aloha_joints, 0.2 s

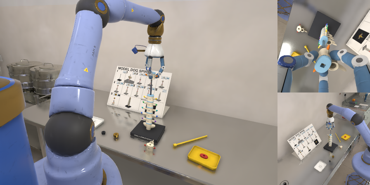R joints -8 32 -48 72 23 85 -15, 527 -184 321, 0 0 -100, 93 -38 0, 22, tips 0 -20 147, 18 10 146, -15 8 147. Torso joints 530. Base. Camera -270 -190 525, 93 8 -35, 10 -99 4
[-0.140, 0.551, -0.832, 1.265, 0.394, 1.490, -0.260, 0.16, 0.000, -0.020, 0.147, 0.018, 0.010, 0.146, -0.015, 0.008, 0.147, 0.530, 0.000, 0.000, 0.000]

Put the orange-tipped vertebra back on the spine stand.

[-0.144, 0.551, -0.829, 1.290, 0.395, 1.465, -0.263, 0.05, 0.000, -0.007, 0.141, 0.008, 0.002, 0.141, -0.005, -0.003, 0.140, 0.530, 0.000, 0.000, 0.000]
